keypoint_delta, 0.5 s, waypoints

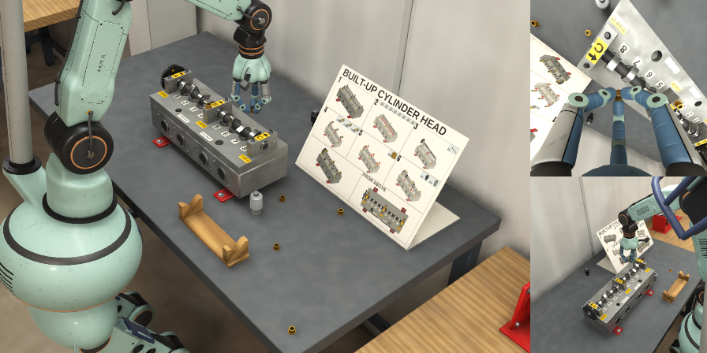R -22 949 1470, 1 100 0, -77 1 64, 9, tips 0 -12 146, 10 6 146, -11 6 146. Base. Camera 1988, 1 62 78, 100 -1 0

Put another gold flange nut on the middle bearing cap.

R456500565497501523501500481t500505497i493496496m508495496
